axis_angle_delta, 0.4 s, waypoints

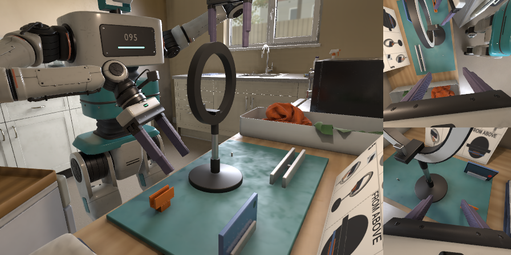R 456 -97 915, 53 27 -80, 41 -91 -3, 90. L 410 184 1194, 0 0 -100, -99 -15 0, 100. Base. Camera 874 -452 1161, -68 67 -29, 71 70 -4

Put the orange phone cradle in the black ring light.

right position: 0.9 -7.9 -0.9; rotation: -0.20 0.33 -0.92 17.3
left position: 0.0 0.0 0.0; rotation: 0.35 0.84 0.42 0.1
